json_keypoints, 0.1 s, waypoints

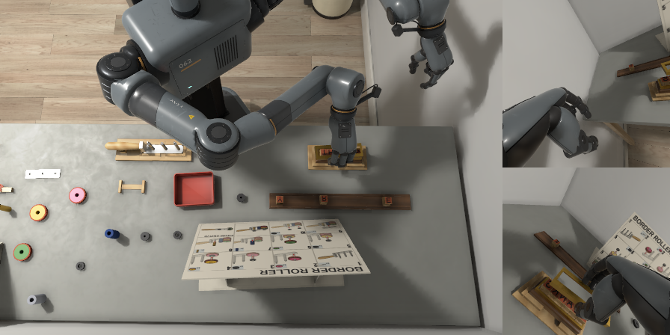R 494 185 107, -1 -3 -100, 87 -50 1, 35, tips 18 23 123, 26 74 125, 6 74 124, -15 74 121. L 461 476 181, 2 -1 -100, -100 -4 -2, 19, tips 17 -22 124, 26 -71 125, 6 -44 75, -13 -40 66. Base. Camera 616 -199 1107, -22 14 -97, 57 82 -1
{"right": {"points": [494.5, 188.6, 227.4, 470.2, 199.0, 107.2, 517.5, 171.9, 107.6], "thumb": [17.8, 23.1, 123.3], "index": [26.0, 74.1, 124.5], "middle": [5.6, 74.2, 124.2], "ring": [-15.0, 74.1, 121.3]}, "left": {"points": [458.7, 477.8, 301.5, 441.4, 475.8, 181.1, 480.8, 477.2, 181.9], "thumb": [17.1, -21.6, 123.5], "index": [25.8, -71.4, 124.6], "middle": [5.6, -43.7, 75.0], "ring": [-13.1, -40.4, 66.2]}, "base": [0.0, 0.0, 0.000]}

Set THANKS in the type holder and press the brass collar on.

{"right": {"points": [497.0, 208.5, 208.2, 480.0, 217.3, 88.0, 512.9, 194.8, 88.4], "thumb": [19.8, 42.0, 118.4], "index": [25.1, 62.8, 122.4], "middle": [5.6, 69.4, 122.9], "ring": [-15.2, 71.7, 120.5]}, "left": {"points": [458.6, 477.3, 301.0, 441.4, 475.3, 180.7, 480.6, 476.7, 181.4], "thumb": [17.3, -21.2, 123.6], "index": [25.7, -71.4, 124.7], "middle": [5.6, -43.5, 74.3], "ring": [-13.4, -40.8, 66.0]}, "base": [0.1, 0.0, 0.001]}
